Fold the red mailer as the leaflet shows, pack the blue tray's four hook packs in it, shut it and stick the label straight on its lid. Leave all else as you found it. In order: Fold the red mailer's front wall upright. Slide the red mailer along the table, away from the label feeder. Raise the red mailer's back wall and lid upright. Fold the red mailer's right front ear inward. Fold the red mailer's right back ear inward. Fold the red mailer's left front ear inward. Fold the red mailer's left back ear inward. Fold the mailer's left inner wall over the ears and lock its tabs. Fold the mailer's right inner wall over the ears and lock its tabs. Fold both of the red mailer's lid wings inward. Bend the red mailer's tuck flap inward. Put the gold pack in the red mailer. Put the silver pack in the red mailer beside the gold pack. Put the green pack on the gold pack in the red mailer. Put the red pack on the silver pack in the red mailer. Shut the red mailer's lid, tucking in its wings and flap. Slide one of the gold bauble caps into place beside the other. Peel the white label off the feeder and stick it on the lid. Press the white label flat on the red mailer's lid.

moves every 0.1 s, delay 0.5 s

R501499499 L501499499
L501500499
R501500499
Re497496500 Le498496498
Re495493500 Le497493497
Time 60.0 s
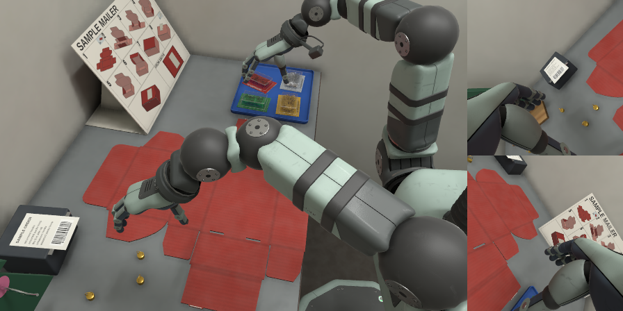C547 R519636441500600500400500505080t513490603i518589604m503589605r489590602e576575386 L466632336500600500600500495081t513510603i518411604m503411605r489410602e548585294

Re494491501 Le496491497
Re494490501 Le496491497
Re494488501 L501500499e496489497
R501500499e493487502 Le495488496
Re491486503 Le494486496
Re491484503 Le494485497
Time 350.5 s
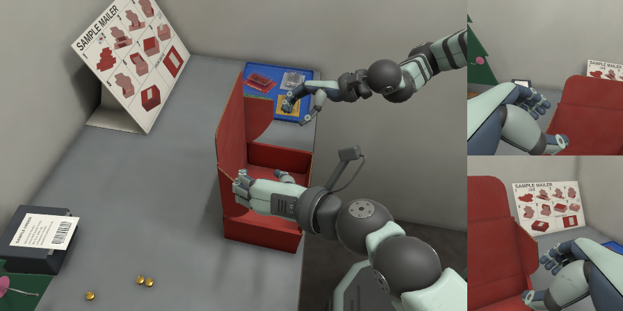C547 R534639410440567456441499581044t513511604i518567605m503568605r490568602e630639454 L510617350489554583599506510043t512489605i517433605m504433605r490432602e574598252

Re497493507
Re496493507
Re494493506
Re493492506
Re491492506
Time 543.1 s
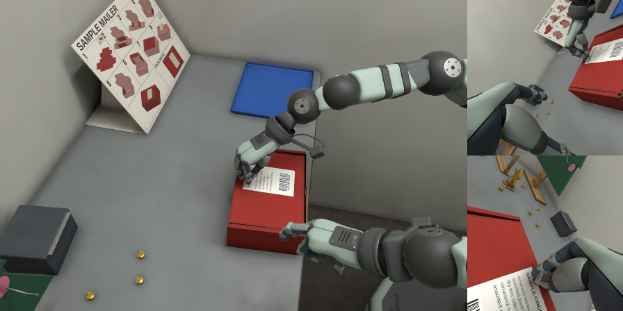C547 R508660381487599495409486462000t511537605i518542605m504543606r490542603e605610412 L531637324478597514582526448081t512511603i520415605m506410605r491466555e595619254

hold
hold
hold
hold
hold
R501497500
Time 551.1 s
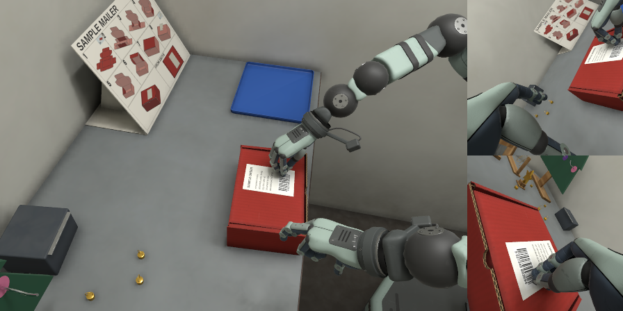C547 R528662389487599494409486462000t511536605i518542605m504543606r490542603e616602435 L531637324478597514582526448081t512511603i520415605m506410605r491466555e595619254

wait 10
R495503498
R491503496
R489503495
R490503494
R489503494
R490503493
R494503496
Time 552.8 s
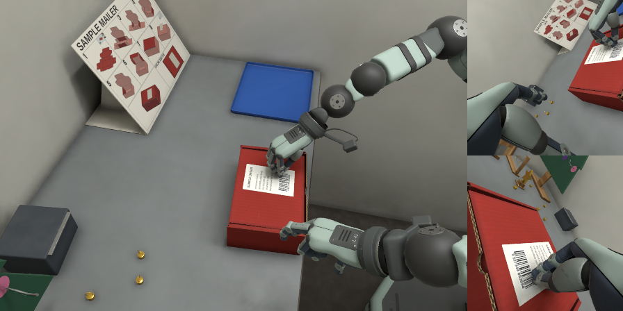C547 R526662388487599495409486462000t511536605i518542605m504543606r490542603e615603433 L532637325478597514582526448081t512511603i520415605m506410605r491466555e595619254

hold
hold
hold
hold
hold
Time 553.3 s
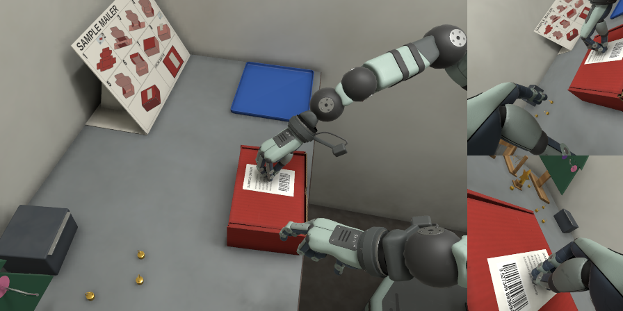C547 R520662385487599495409486462000t511536605i518542605m504543606r490542603e611604427 L531637324478597514582526448081t512511603i520415605m506410605r491466555e595619254

hold
R501504500
R501505500
R501506500
R501507500
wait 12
R500502500
R500497500
R501492500
R502488501
R503491501
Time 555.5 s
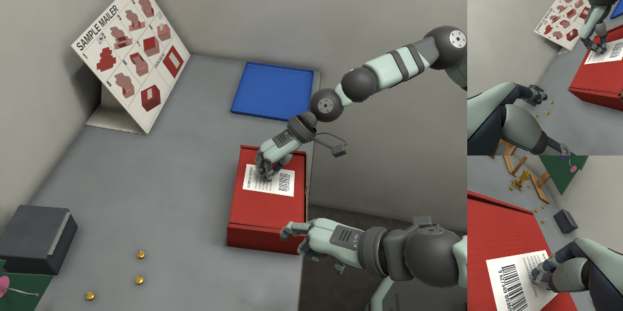C547 R520662385486599494409485462000t511537605i518542605m504543606r490542603e611604428 L532637325478597514582526448081t512511603i520415605m506410605r491466555e595619254

hold
hold
hold
hold
hold
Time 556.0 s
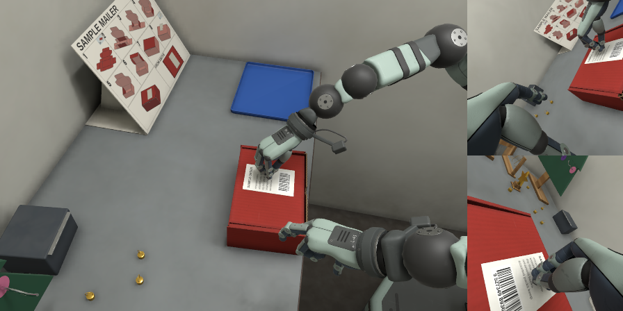C547 R520658385487599495409486462000t511536605i518542605m504543606r490542603e612602427 L531637324478597514582526448081t512511603i520415605m506410605r491466555e595618254

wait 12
R501506501
R501513501e495512502
R501513501
R501508501
R501508501
